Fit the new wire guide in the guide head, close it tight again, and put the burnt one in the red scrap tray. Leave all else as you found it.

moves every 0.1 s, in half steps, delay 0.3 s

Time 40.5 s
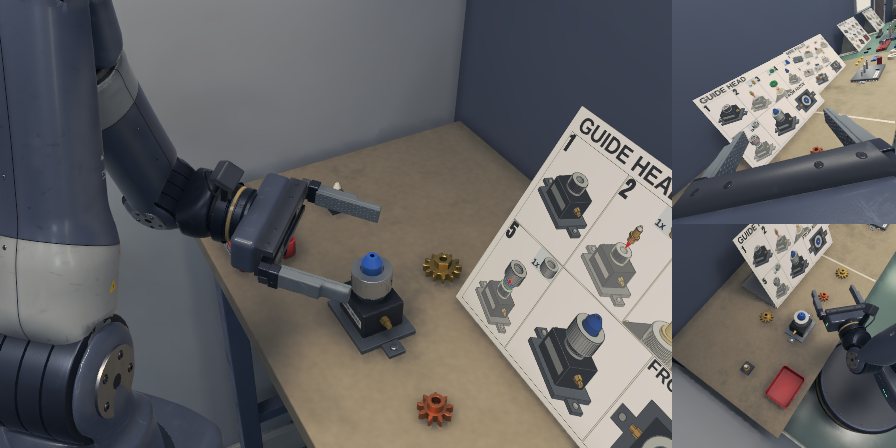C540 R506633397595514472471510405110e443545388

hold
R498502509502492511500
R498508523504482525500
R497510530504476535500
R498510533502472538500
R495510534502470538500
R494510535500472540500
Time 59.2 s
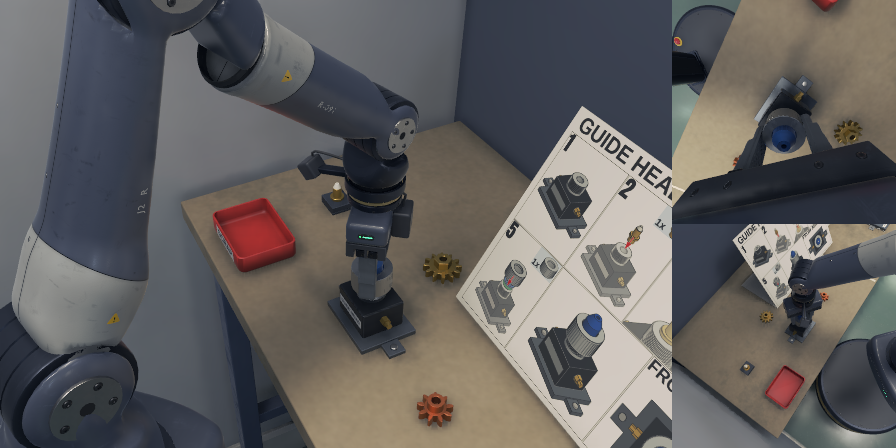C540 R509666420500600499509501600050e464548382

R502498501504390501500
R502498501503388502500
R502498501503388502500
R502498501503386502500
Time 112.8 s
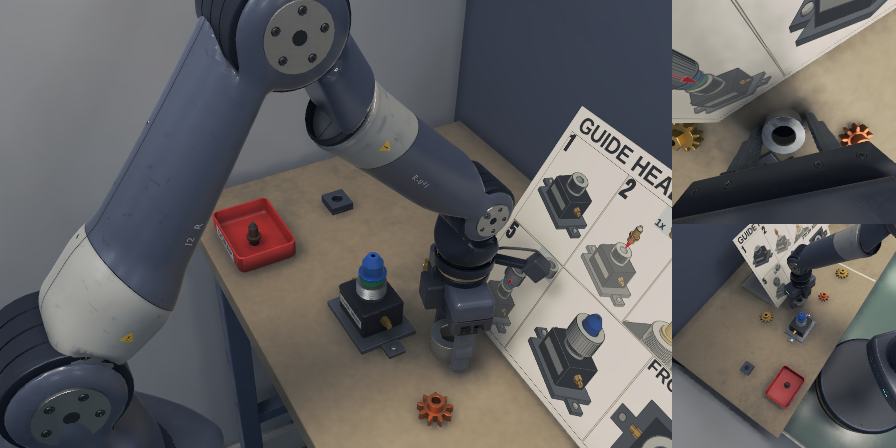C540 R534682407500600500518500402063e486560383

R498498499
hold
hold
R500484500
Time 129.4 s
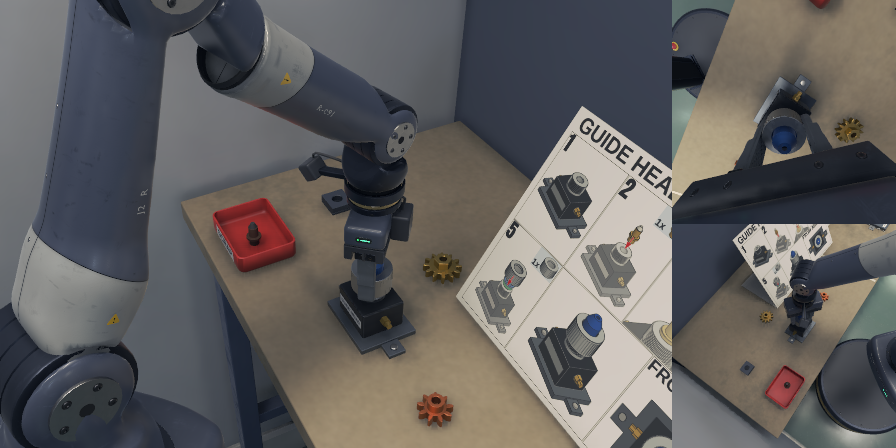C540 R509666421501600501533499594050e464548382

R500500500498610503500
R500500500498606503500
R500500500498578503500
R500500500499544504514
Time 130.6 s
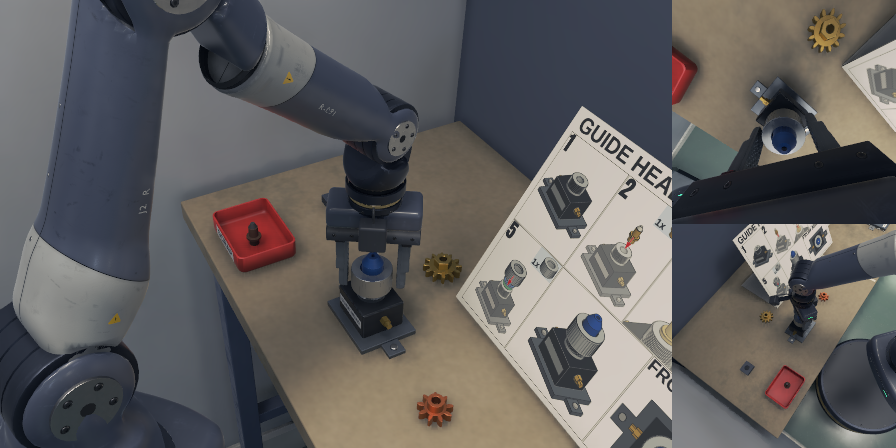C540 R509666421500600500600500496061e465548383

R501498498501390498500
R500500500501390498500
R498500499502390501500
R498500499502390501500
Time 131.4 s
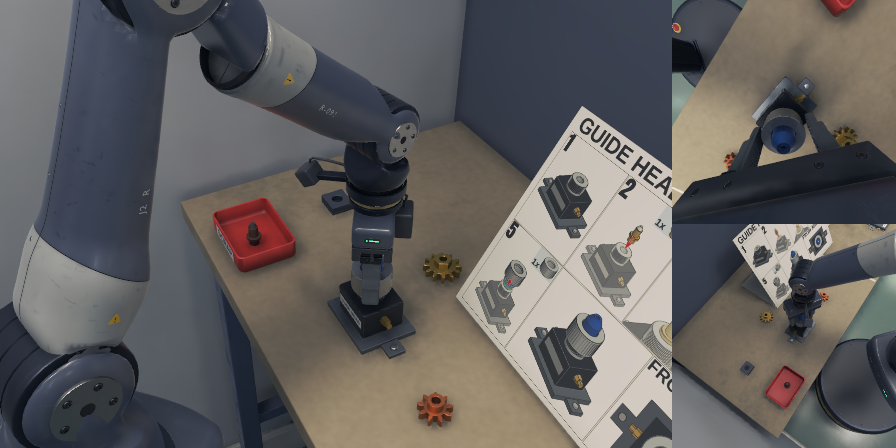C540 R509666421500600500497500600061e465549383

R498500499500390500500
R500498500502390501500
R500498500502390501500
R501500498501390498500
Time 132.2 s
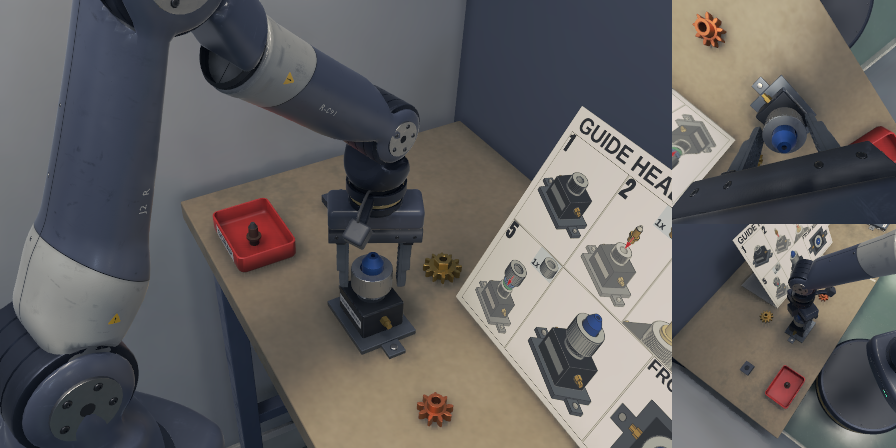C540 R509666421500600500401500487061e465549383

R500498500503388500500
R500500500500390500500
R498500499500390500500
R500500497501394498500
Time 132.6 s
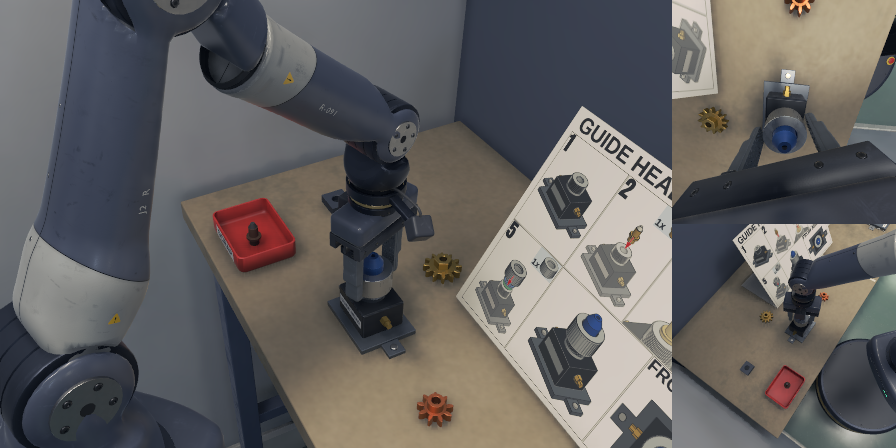C540 R509666421500600500443500418061e465549383

R501498498503412500500
R500498500502438501478
R500500500500466500500
hold
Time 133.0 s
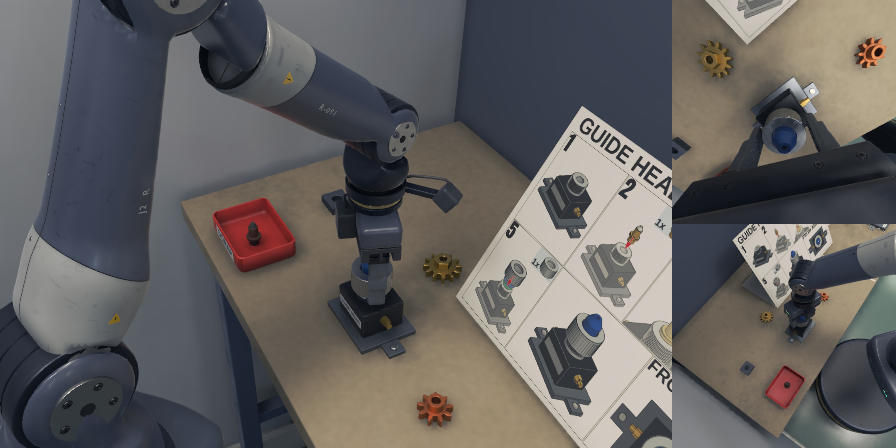C540 R509666420500600500520500402061e465549383

hold
R500500500500508500500
R500500500500544500500
R500500500500584500500
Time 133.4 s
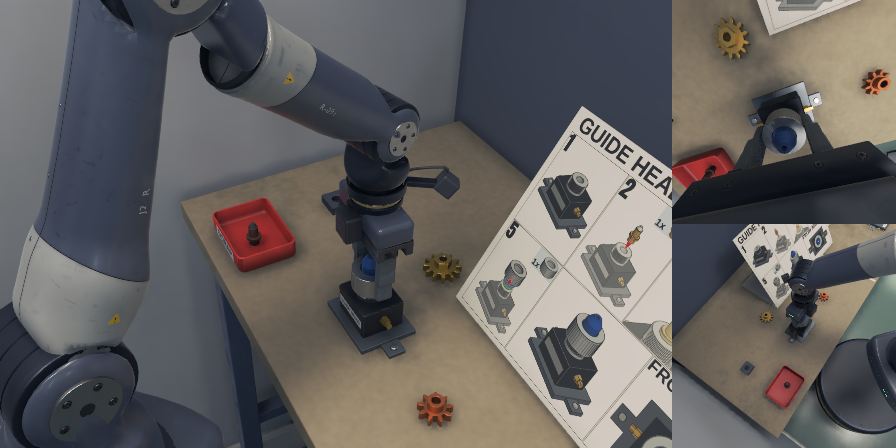C540 R509666421500600500541500409050e465549383

R500500500500602500500
R500500500497606500500
R500500500497606500500
R500500500497604500500
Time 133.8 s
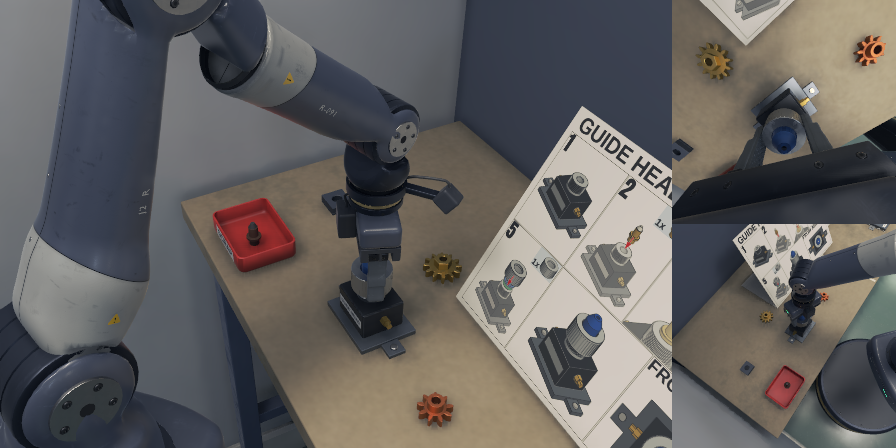C540 R509666421500600500500500400050e465549383

R499500502499604502500
R499500502499606502500
R499500502499606502500
R499500502499604502500
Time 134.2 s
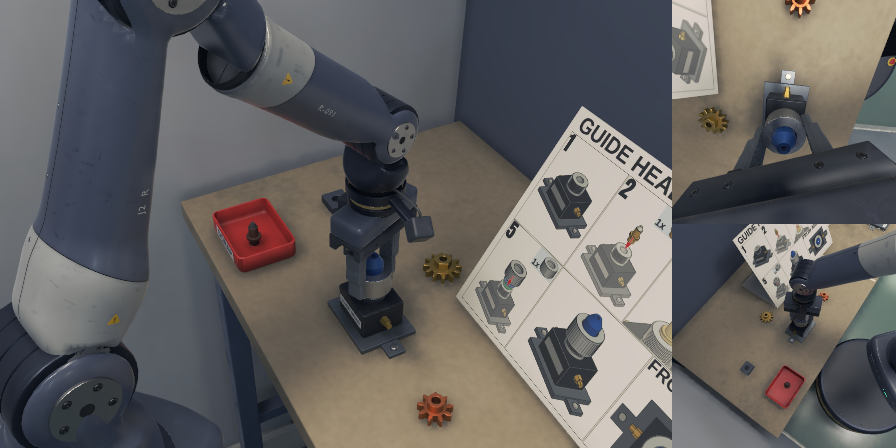C540 R509666420501600500428501430050e465548382

R500500503498604503500
R500500503499606502500
R500500503500606503500
R502500501502606501500
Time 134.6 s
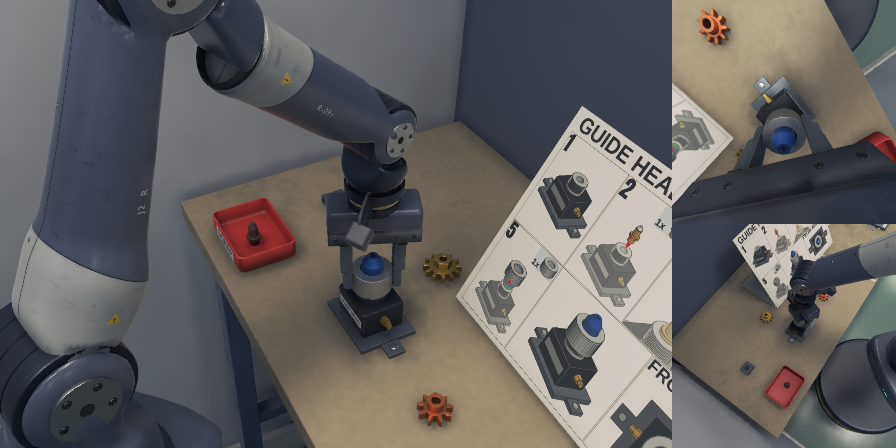C540 R509666420501600500400501493050e464548382

R502500501500604500500
R502500501500604500500
R502500501500606500500
R502500501500606500500
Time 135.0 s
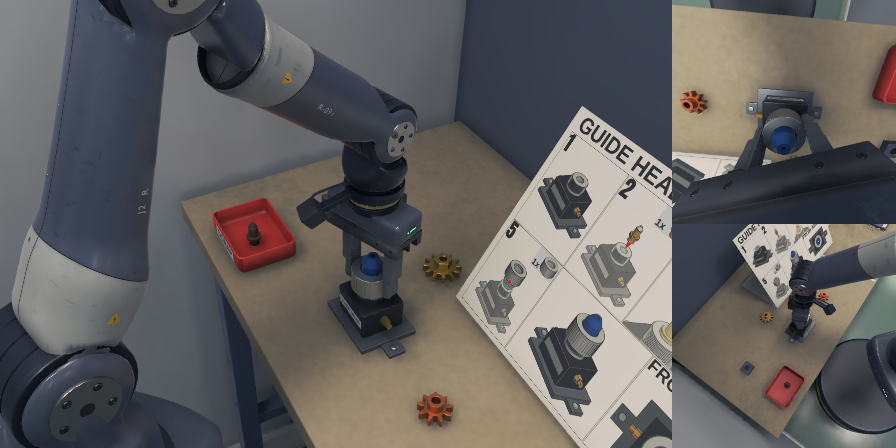C540 R509667420500600500432501573050e465548383

R502500501499604502500
R503500500499606502500
R503500500499604502500
R503500500497604500500
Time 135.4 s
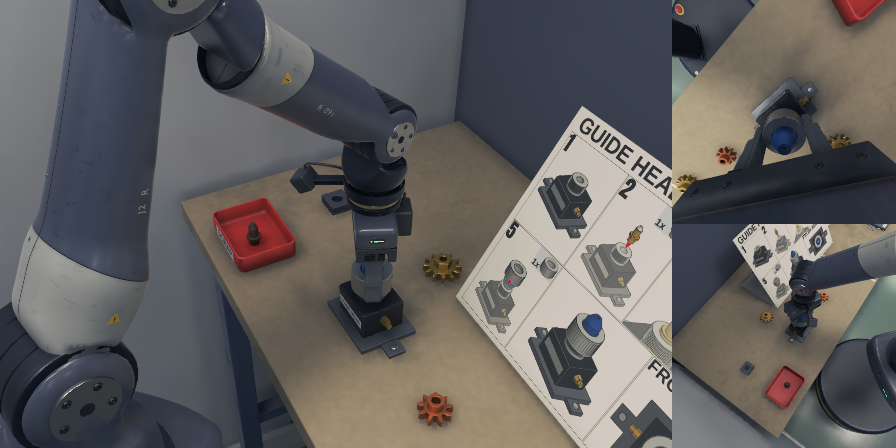C540 R509667421500600500505500600050e465548383

R503500500497606500500
R503500500497600500500
R501500498499572502500
R501500498499544502500
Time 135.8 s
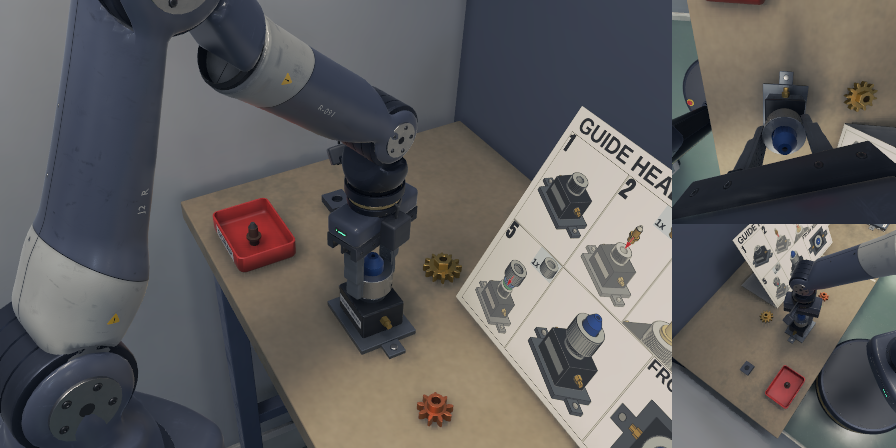C540 R509667421500600501568499573050e465548383

R501500498499524502500
hold
hold
R501500498499510502516
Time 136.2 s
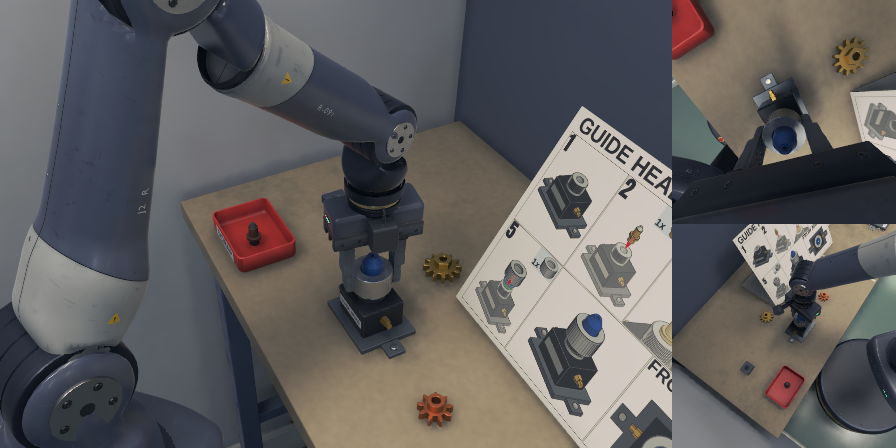C540 R509667421501600500596499529050e465548383

hold
hold
hold
R500496500
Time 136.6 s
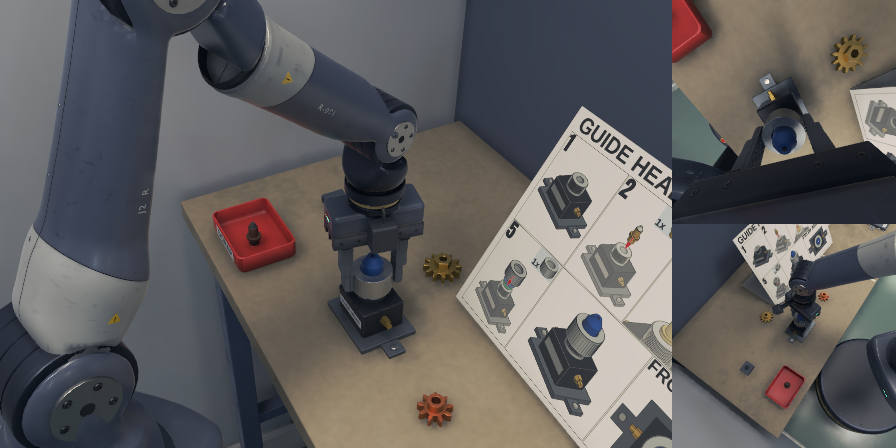C540 R509667421501600500596499526058e465549383

R500482500
R500464500
R500450500
R498440499503500500519
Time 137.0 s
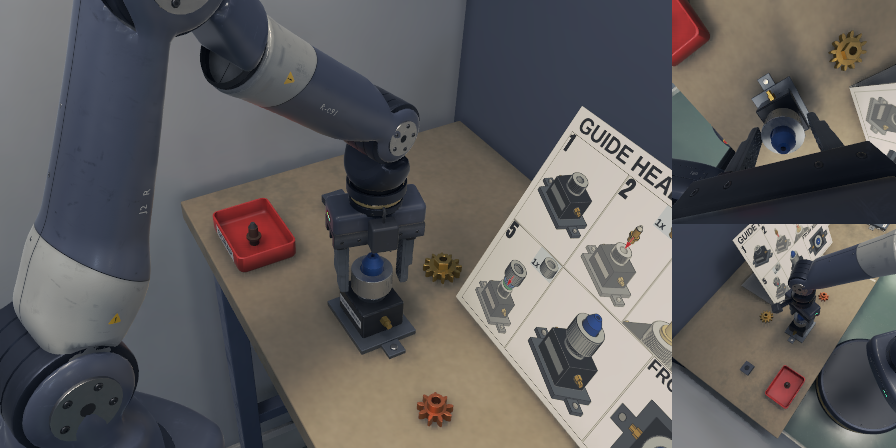C540 R509666421500600499597500524066e465549383

R492430494510510497500
R484426488519524494500
R474438481529540491500
R469452477539548491500
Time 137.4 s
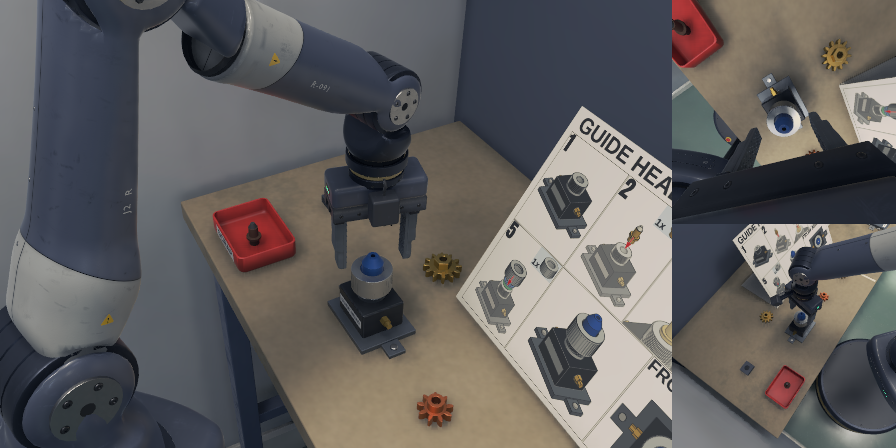C540 R509655421501600501597499523075e460546378

R466458475544552495500
R466462475544550498500
R469468477542544501500
R476472482536536502500
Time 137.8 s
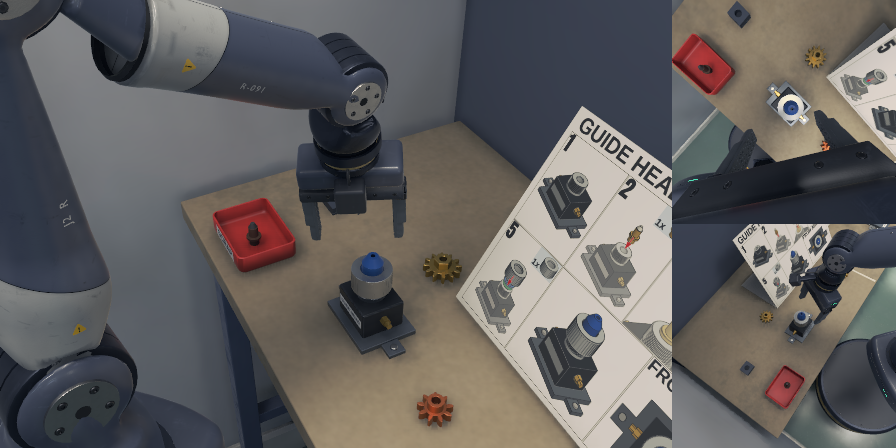C540 R504643417509597520600492496085e443540363

R487484491520522503500
hold
R501500498
R501500498
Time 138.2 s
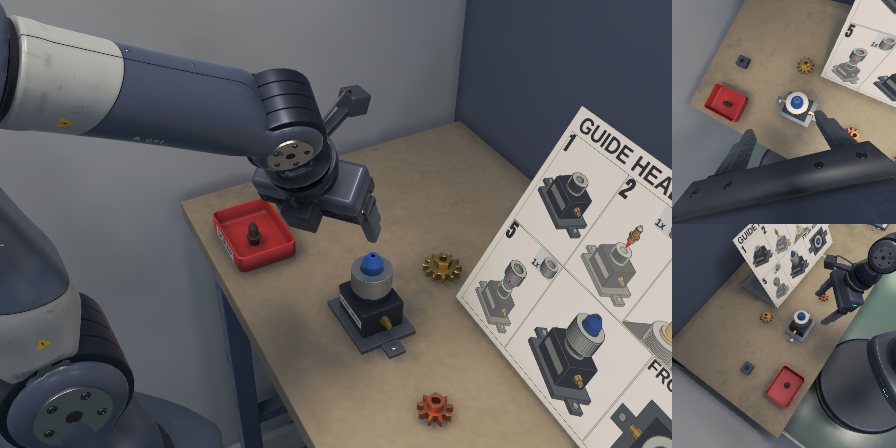C540 R497636412521586546592499460085e424541351

hold
hold
hold
hold
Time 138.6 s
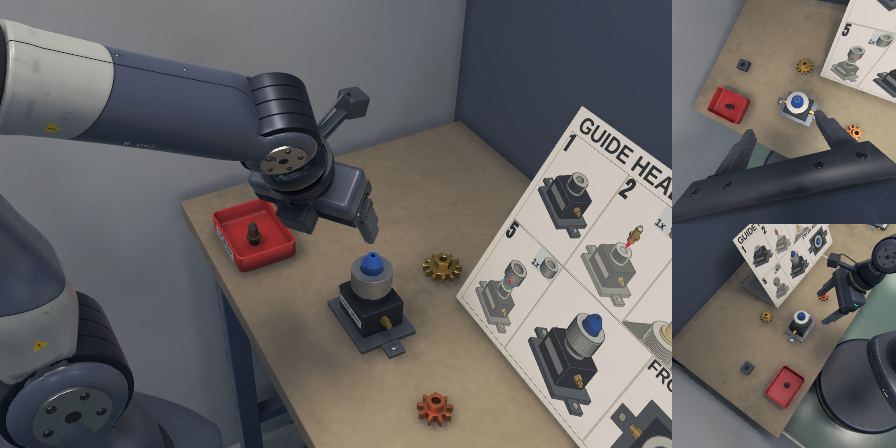C540 R497636412521586547591500459085e423541350

hold
hold
hold
hold
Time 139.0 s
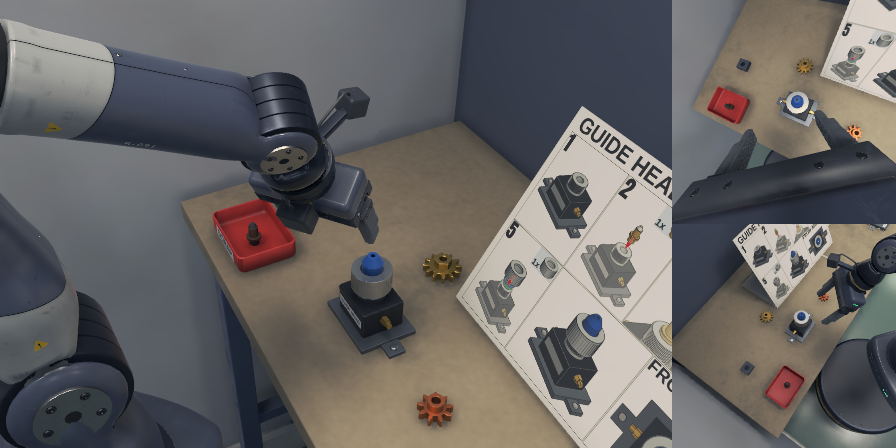C540 R497636412521586547591500459085e423541350

hold
hold
hold
hold
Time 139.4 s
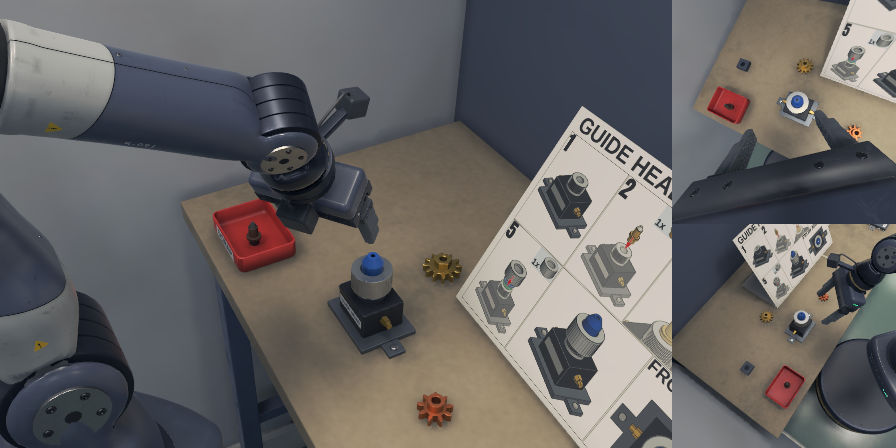C540 R497636412521586547591500459085e423541350

done
